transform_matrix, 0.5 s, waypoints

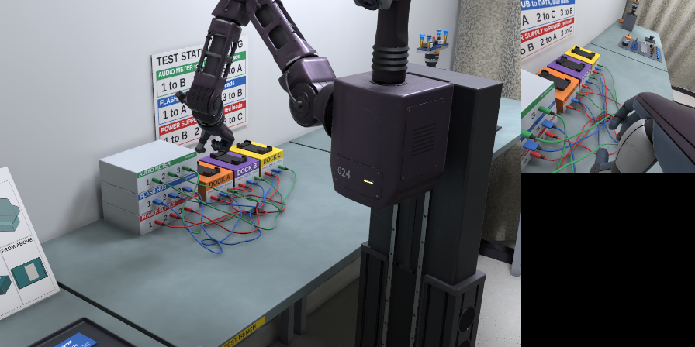R 112 -497 1089, 14 -37 -92, -99 -12 -11, 16, tips 14 19 90, 14 60 92, 6 36 62, -8 34 55, -18 33 50. Base. Camera 995 770 1642, -59 -72 -37, -77 64 1
matrix: 0.067 -0.987 0.144 0.112 -0.921 -0.116 -0.371 -0.497 0.383 -0.108 -0.917 1.089; gripper: 0.016; thumb: 0.014 0.019 0.090; index: 0.014 0.060 0.092; middle: 0.006 0.036 0.062; ring: -0.008 0.034 0.055; little: -0.018 0.033 0.050
base: 0.000 0.000 0.000

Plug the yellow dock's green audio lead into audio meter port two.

matrix: 0.066 -0.988 0.141 0.105 -0.923 -0.114 -0.367 -0.461 0.378 -0.107 -0.920 1.118; gripper: 0.020; thumb: 0.013 0.016 0.090; index: 0.013 0.062 0.092; ring: -0.009 0.034 0.055; little: -0.017 0.033 0.049
